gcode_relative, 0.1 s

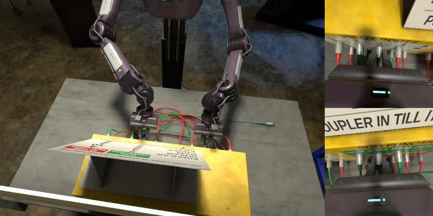R 677 -44 141, 55 0 -83, 1 -100 1, 16. L 676 221 141, 55 1 -83, 0 -100 -1, 16. Base. Camera 1022 102 956, -54 -9 -84, -15 99 -1

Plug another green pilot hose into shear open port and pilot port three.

T1 G91 G1 X2.1 Y0.1 Z0.6 A0.0 B0.0 C0.0 S0.4
T2 G91 G1 X2.3 Y-0.2 Z0.5 A0.0 B0.0 C0.0 S0.4
